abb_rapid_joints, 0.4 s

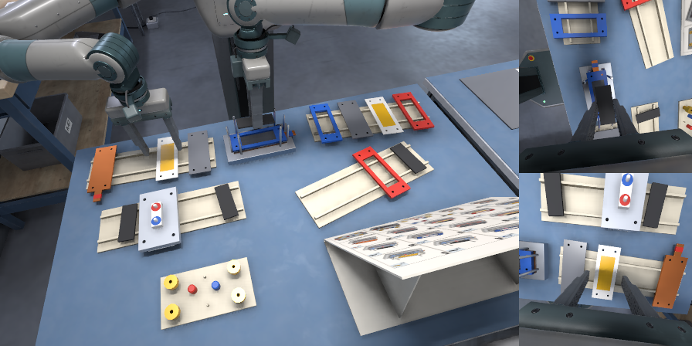R joints 75 63 -78 134 -95 94 -109, 437 -306 59, 0 0 -100, -2 -100 0, 76. L joints 93 11 -89 120 -94 90 19, 453 -52 118, 12 -4 -99, 99 1 12, 35. Torso joints 655. Base. Camera 954 -120 603, -56 7 -82, 20 98 -5
T_ROB_R: MoveAbsJ [75.1,63.2,-77.5,133.5,-95.4,94.0,-109.2], vmax, fine, tool0;
T_ROB_R: g_MoveTo 75.7;
T_ROB_L: MoveAbsJ [93.2,11.1,-88.9,119.9,-93.8,89.8,19.3], vmax, fine, tool0;
T_ROB_L: g_MoveTo 35.3;
Set_torso [655.2];
Set_base [0.0,0.0,0.0];

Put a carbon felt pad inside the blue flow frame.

T_ROB_R: MoveAbsJ [75.1,63.5,-78.5,133.6,-96.3,93.2,-109.4], vmax, fine, tool0;
T_ROB_L: MoveAbsJ [89.4,11.1,-92.7,121.5,-100.8,87.9,21.5], vmax, fine, tool0;
T_ROB_L: g_MoveTo 28.9;
Set_base [-0.2,0.1,0.0];
